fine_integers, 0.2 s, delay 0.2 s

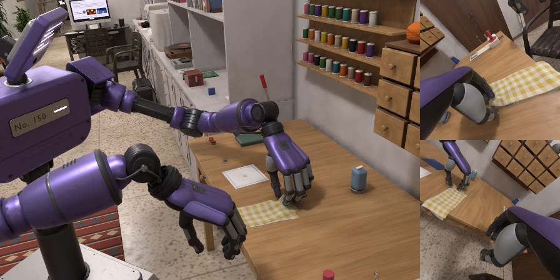R 957 -111 147, 0 0 -100, 82 57 0, 50, tips 26 44 217, 37 120 219, 7 120 219, -22 121 213, -48 125 191. L 997 357 32, 1 -1 -100, -83 56 -1, 36, tips 27 -50 217, 36 -113 219, 7 -112 219, -22 -114 213, -48 -117 191. Camera 1422 -812 860, -48 77 -42, 86 50 -9
95669,-11102,14730,14480,27867,42,4997,2646,4400,21729,3692,12032,21929,689,12000,21917,-2171,12079,21284,-4819,12454,19108,99744,35688,3220,-14738,27713,-171,3610,2657,-5033,21744,3627,-11277,21933,731,-11249,21944,-2172,-11354,21265,-4797,-11660,19121

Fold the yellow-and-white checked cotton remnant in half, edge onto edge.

95674,-11105,14733,14480,27867,43,5031,2644,4410,21729,3694,12034,21927,695,12034,21865,-2138,12099,21228,-4812,12416,19104,99755,35683,3226,-14735,27715,-174,2249,2666,-5630,21745,3626,-10436,21936,733,-10389,21948,-2172,-10506,21267,-4798,-10803,19119
